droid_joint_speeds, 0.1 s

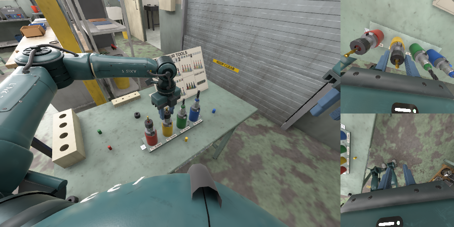R joints 113 67 -89 109 -74 108 -129, 393 -323 1103, 0 -1 -100, -12 -99 1, 31. L joints 94 31 -99 97 -87 83 -62, 464 107 933, 0 0 -100, 79 -61 0, 42. Torso joints 386. Base. Head 12 46. Camera 108 17 1315, 68 14 -72, 21 -98 0

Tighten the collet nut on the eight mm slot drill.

[0.00, 0.00, 0.00, 0.00, 0.00, 0.00, 0.00, 0.72, -0.01, -0.02, 0.00, -0.01, 0.00, 0.04, 2.12, 0.62, 0.000, 0.000, 0.000, 0.00, 0.00, 0.00]
